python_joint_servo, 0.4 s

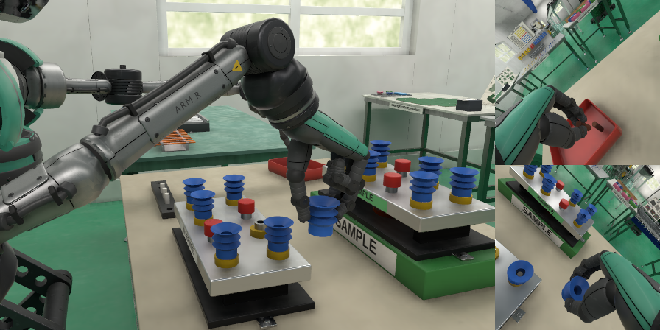R joints 36 73 -6 112 74 -80 15, 497 -366 176, -1 1 -100, 99 16 -1, 28, tips 16 24 124, 24 66 126, 6 69 126, -10 43 56, -22 42 51. L joints 92 35 -86 46 81 -40 6, 771 301 87, 19 -2 -98, -97 12 -19, 4, tips 15 -37 125, 24 -54 125, 7 -57 126, -10 -42 59, -21 -40 54. Torso joints 230. Base. Camera 244 -836 373, 31 92 -26, 95 -32 0
right.servo_j([0.620, 1.275, -0.111, 1.952, 1.290, -1.401, 0.266])
right.gripper.move(0.028)
right.move_thumb(0.016, 0.024, 0.124)
right.move_index(0.024, 0.066, 0.126)
right.move_middle(0.006, 0.069, 0.126)
right.move_ring(-0.010, 0.043, 0.056)
right.move_little(-0.022, 0.042, 0.051)
left.servo_j([1.614, 0.612, -1.494, 0.802, 1.415, -0.691, 0.108])
left.gripper.move(0.004)
left.move_thumb(0.015, -0.037, 0.125)
left.move_index(0.024, -0.054, 0.125)
left.move_middle(0.007, -0.057, 0.126)
left.move_ring(-0.010, -0.042, 0.059)
left.move_little(-0.021, -0.040, 0.054)
torso.move(0.230)
base.move(0.000, 0.000, 0.000)

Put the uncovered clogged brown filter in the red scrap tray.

right.servo_j([0.618, 1.276, -0.110, 1.953, 1.291, -1.401, 0.266])
right.gripper.move(0.013)
right.move_thumb(0.020, 0.061, 0.109)
right.move_index(0.021, 0.044, 0.118)
right.move_middle(0.005, 0.048, 0.117)
right.move_ring(-0.011, 0.042, 0.056)
left.servo_j([1.530, 0.539, -1.458, 0.630, 1.436, -0.610, 0.029])
left.gripper.move(0.000)
left.move_thumb(0.015, -0.045, 0.122)
left.move_index(0.023, -0.052, 0.124)
left.move_middle(0.006, -0.052, 0.124)
left.move_ring(-0.011, -0.042, 0.058)
left.move_little(-0.021, -0.040, 0.053)
